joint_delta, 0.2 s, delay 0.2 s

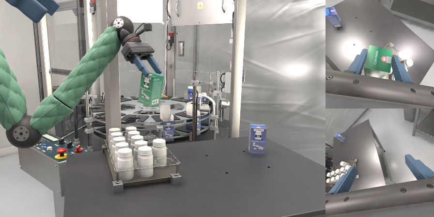R joints 4 48 15 143 -124 87 29, 586 -388 467, 72 23 -66, 17 -97 -15, 110. L joints 18 -5 14 123 28 -109 142, 725 229 320, 53 -45 -72, -66 -75 -1, 54. Torso joints 941. Camera 737 -815 422, 2 98 -22, 100 -2 0

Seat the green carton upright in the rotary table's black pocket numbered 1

R502500498499500500501500 L418526497607527445533496
